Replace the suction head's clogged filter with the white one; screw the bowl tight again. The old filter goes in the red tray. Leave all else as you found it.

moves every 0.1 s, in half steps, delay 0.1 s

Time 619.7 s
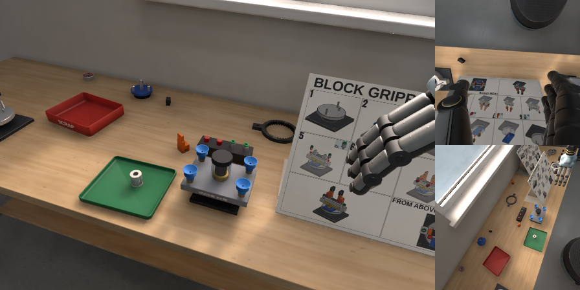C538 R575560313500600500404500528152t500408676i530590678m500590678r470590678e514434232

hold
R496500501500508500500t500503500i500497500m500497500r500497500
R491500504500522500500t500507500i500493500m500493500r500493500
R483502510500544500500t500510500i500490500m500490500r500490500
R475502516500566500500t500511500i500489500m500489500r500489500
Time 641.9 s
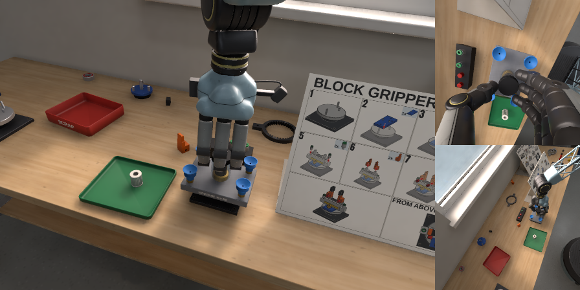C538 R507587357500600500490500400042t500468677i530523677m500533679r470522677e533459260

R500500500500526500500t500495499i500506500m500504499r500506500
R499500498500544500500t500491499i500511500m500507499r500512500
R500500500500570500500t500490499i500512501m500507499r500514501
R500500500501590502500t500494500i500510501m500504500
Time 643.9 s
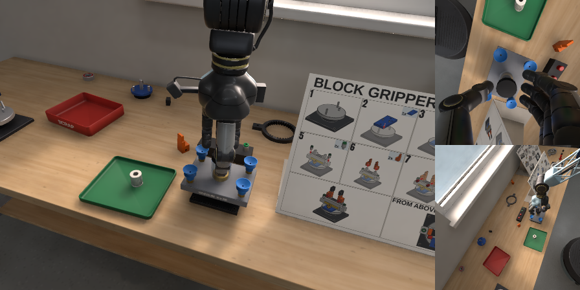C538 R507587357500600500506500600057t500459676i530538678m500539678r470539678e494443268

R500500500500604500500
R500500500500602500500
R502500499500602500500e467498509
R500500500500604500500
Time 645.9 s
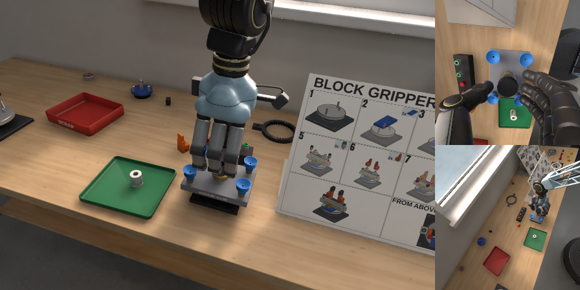C538 R507587357500600500471500404057t500459676i530538678m500539678r470539678e457446280

hold
hold
hold
Rt500504500i500497500m500496500r500497500
R500500500500498500500t500507500i500493500m500492500r500493500
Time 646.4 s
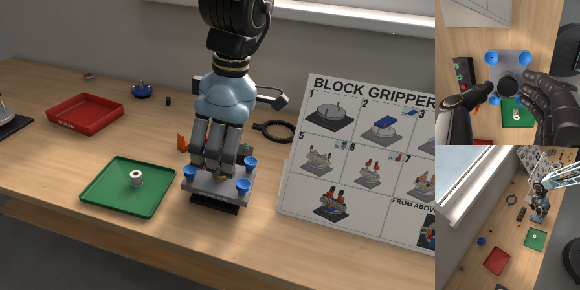C538 R507587357500600500467500406057t500459676i530538678m500539678r470539678e456446280

Rt500510500i500490500m500489500r500490500
R500500500500498500500t500512500i500489500m500488500r500488500
R500498500500498500500t500505500i500498500m500499500r500498500
R500498500500496500500t500501499i500502500m500499499r500502500
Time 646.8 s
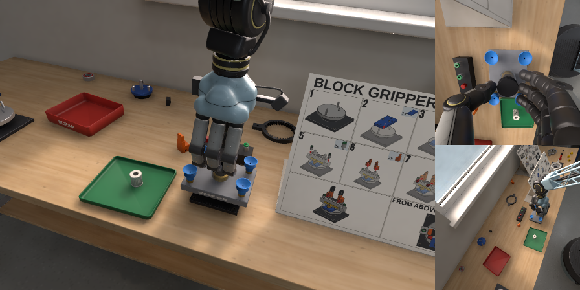C538 R507587357500600500468500405041t500467676i530529678m500531679r470530678e457446280

R500500500500490500500t500504498i500502500m500496498r500502500
R500500500500482500500t500508497i500498499m500494498r500499499
R500498500500462500500
R500498500500440500500t500510497i500495499m500491498r500495499
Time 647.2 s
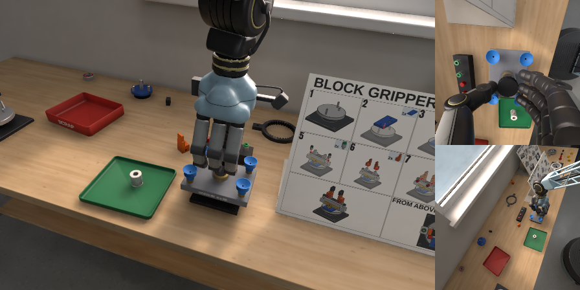C538 R507587357500600500475500403040t500468676i530530678m500531678r470530678e457446280

R500498500500418500500t500509498
R502498499502406499500
R502498499502400499500t500509498i500498500m500490498r500498500
R500496500502398499500i500498500m500489498r500498500
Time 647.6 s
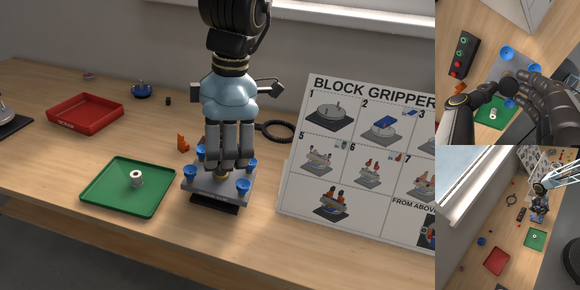C538 R507587357500600500525500403039t500469675i530525677m500532678r470526677e463445278

R500496500500396500500
R500498500500396500500t500509498m500488498
R501498502501398502500
R501496502501398502500e548494484
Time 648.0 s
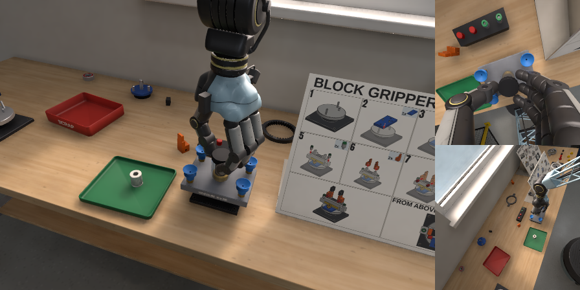C538 R507587357501600500583499444039t500470675i530524677m500532679r470524677e470443275

R501498502501398502500
R501498502502398499500t500510498i500499500m500487497r500499500
R500498503502398499500
R501498504501398502500
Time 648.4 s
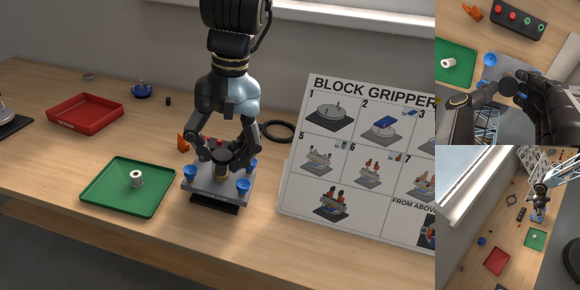C538 R507587356500600500599500511039t500470676i530523677m500532679r470524677e479442273

R501498504501398502500
R499498506500398500500
R498498504500396500500
R496498505500396500500
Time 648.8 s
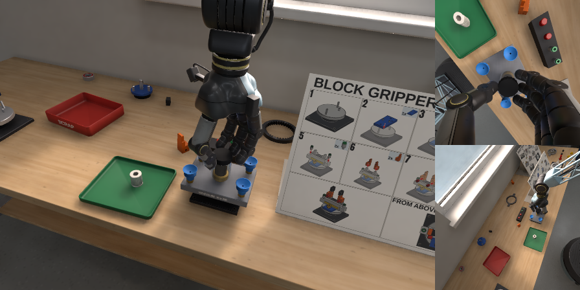C538 R507587356500600500568500573039t500469676i530523677m500531679r470523677e486442270

R496496505501398502500
R496498505501398502500
R496498505501398502500
R495496504500398500500e545508487
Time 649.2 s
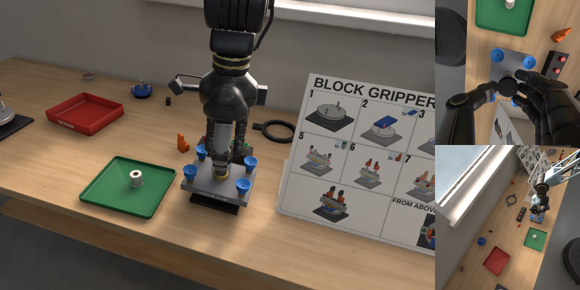C538 R508587356500600500504500600039t500469676i530523677m500531679r470523677e494443268

R494498505502398499500
R494498505501396502500
R494496502501396502500
R494498502500398500500
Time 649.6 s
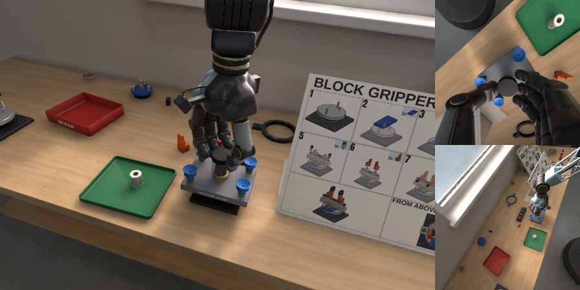C538 R508587356500600500437500578039t500468677i530523677m500530679r470523677e502444266

R494498502500398500500
R494498502500398500500
R494496502501396502500
R493496500501396502500
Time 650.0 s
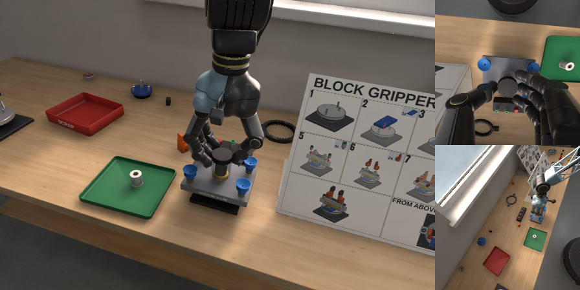C538 R508587357501600500402501518039t500468677i530523677m500530679r470523677e511447264

R494498502500398500500
R494496502500398500500
R493496500500398500500
R494494499500398500500
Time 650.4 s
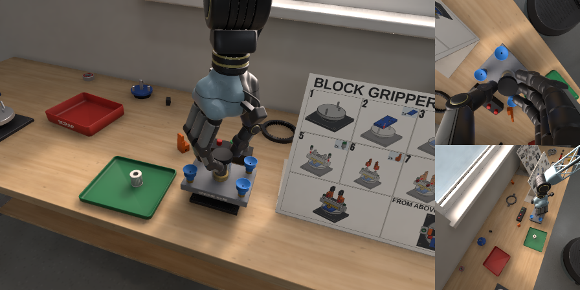C538 R507586357500600500414500449039t500468677i530523677m500530679r470523677e520451262

R496492501500400500500e553528488
R496492501500410500500
R500496500500424500500
R500500500500448500500
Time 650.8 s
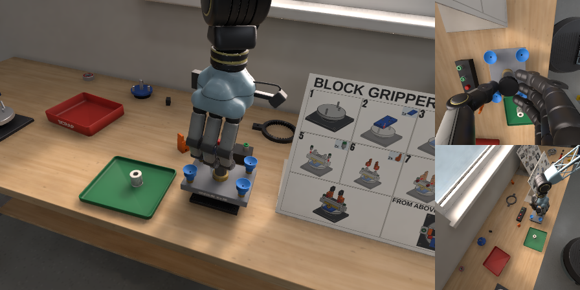C538 R507585357500600500465500406038t500470676i530523677m500532679r470523677e529456260

R497500500500468500500
hold
R500500500500496500500
hold
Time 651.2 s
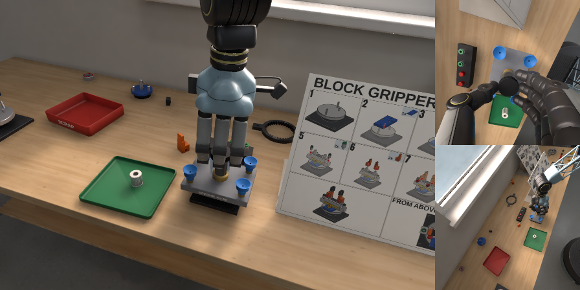C538 R507585357500600500492500400038t500470676i530523677m500532679r470523677e533458259

hold
hold
R500488497
R500470497
R502444496
